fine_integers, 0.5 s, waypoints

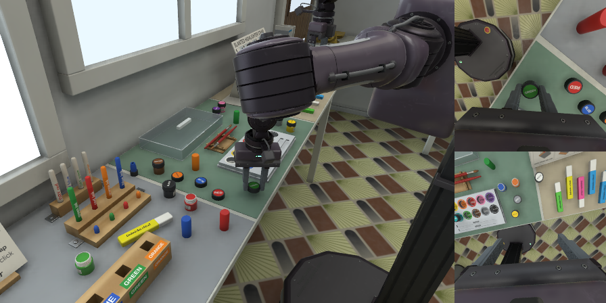R 406 -179 263, -1 0 -100, 10 -99 0, 110. L 307 293 31, 0 0 -100, 73 69 0, 34. Base. Camera -38 848 529, 53 -67 -52, -77 -64 4
40573,-17890,26307,-31369,-1605,80,11000,30728,29266,3097,12451,28837,48,3364,0,0,0

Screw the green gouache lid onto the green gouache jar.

40523,-17910,26323,-31367,-1604,61,11000,34965,33290,9603,8591,30250,-35,2398,0,0,0
